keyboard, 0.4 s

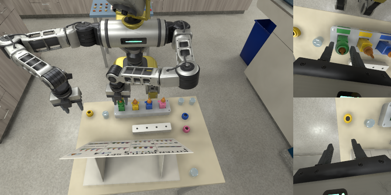R -321 627 389, 0 100 0, 96 0 26, 52. L -120 681 466, 0 100 0, 100 0 0, 46. Base. Camera 1614, 2 81 59, 100 -2 0

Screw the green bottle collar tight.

L> r1 q46
